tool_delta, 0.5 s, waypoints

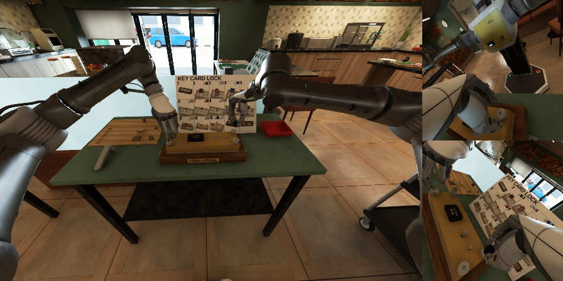R 104 295 503, 0 100 0, -55 0 84, 13, tips 16 35 134, 26 66 136, 7 63 135, -11 47 60. L -171 315 445, 1 100 0, -66 1 75, 35, tips 14 -25 134, 25 -76 135, 7 -76 135, -11 -43 71. Base. Camera 444, 0 62 79, 100 0 0

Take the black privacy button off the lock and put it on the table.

R405481526501500542487t500515495i498491497m499495498r500499500 L500500501499501504501t500500500r500500500 B500500500
